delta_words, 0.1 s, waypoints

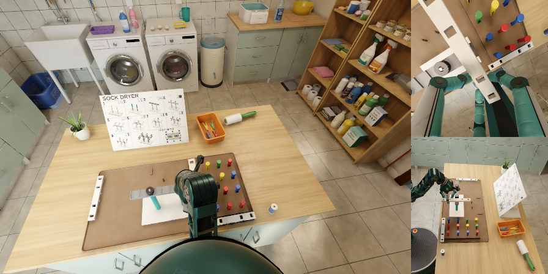R -37 630 269, 8 99 11, 64 3 -76, 32, tips 0 -23 151, 23 13 153, -20 11 151. Base. Head 5 49. Camera 1693, 0 75 66, 100 0 0

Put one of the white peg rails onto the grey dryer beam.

R left 2 down 9 away 2 tipaway 4 tipright 2 close 15t500503499i491495496m505497498 B500500500 E505501
